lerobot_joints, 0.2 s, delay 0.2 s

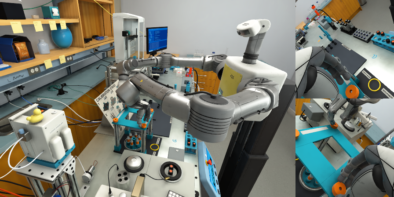R joints 79 37 -64 78 110 -68 -45, 701 -22 240, 0 1 -100, -11 99 1, 22, tips 15 31 135, 26 69 136, 7 69 136, -11 43 71. L joints 82 63 -75 103 130 -68 -67, 576 167 251, 0 0 -100, 43 90 0, 40, tips 14 -23 134, 25 -78 135, 7 -79 135, -11 -43 71. Torso joints 861. Base. Camera 528 829 731, 4 -89 -46, -100 -6 3
{"right_j1.pos": 79.3, "right_j2.pos": 37.1, "right_j3.pos": -63.5, "right_j4.pos": 77.6, "right_j5.pos": 110.2, "right_j6.pos": -67.6, "right_j7.pos": -45.3, "right_grip.pos": 21, "right_thumb_x.pos": 15.2, "right_thumb_y.pos": 30.7, "right_thumb_z.pos": 134.8, "right_index_x.pos": 26.0, "right_index_y.pos": 69.1, "right_index_z.pos": 136.0, "right_middle_x.pos": 6.8, "right_middle_y.pos": 68.5, "right_middle_z.pos": 135.9, "right_ring_x.pos": -10.7, "right_ring_y.pos": 43.3, "right_ring_z.pos": 71.2, "left_j1.pos": 82.3, "left_j2.pos": 62.9, "left_j3.pos": -74.8, "left_j4.pos": 102.8, "left_j5.pos": 129.9, "left_j6.pos": -68.5, "left_j7.pos": -66.7, "left_grip.pos": 38, "left_thumb_x.pos": 13.9, "left_thumb_y.pos": -22.6, "left_thumb_z.pos": 134.4, "left_index_x.pos": 25.4, "left_index_y.pos": -78.3, "left_index_z.pos": 135.3, "left_middle_x.pos": 6.9, "left_middle_y.pos": -78.9, "left_middle_z.pos": 135.2, "left_ring_x.pos": -10.6, "left_ring_y.pos": -43.4, "left_ring_z.pos": 71.3, "t1.pos": 860.8, "forward.pos": 0.0, "left.pos": 0.0, "turn_left.pos": 0.0}

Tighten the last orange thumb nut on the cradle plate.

{"right_j1.pos": 78.9, "right_j2.pos": 39.3, "right_j3.pos": -65.6, "right_j4.pos": 82.6, "right_j5.pos": 106.3, "right_j6.pos": -61.8, "right_j7.pos": -35.3, "right_grip.pos": 2, "right_thumb_x.pos": 21.4, "right_thumb_y.pos": 75.5, "right_thumb_z.pos": 113.1, "right_index_x.pos": 21.9, "right_index_y.pos": 47.3, "right_index_z.pos": 127.2, "right_middle_x.pos": 5.9, "right_middle_y.pos": 48.1, "right_middle_z.pos": 125.3, "right_ring_x.pos": -10.7, "right_ring_y.pos": 43.3, "right_ring_z.pos": 68.2, "left_j1.pos": 82.2, "left_j2.pos": 62.8, "left_j3.pos": -74.8, "left_j4.pos": 102.7, "left_j5.pos": 129.9, "left_j6.pos": -68.5, "left_j7.pos": -66.7, "left_grip.pos": 38, "left_thumb_x.pos": 13.6, "left_thumb_y.pos": -22.7, "left_thumb_z.pos": 134.4, "left_index_x.pos": 25.5, "left_index_y.pos": -78.2, "left_index_z.pos": 135.3, "left_middle_x.pos": 6.9, "left_middle_y.pos": -78.7, "left_middle_z.pos": 135.2, "left_ring_x.pos": -10.7, "left_ring_y.pos": -44.1, "left_ring_z.pos": 70.9, "t1.pos": 861.5, "forward.pos": 0.0, "left.pos": 0.0, "turn_left.pos": 0.0}
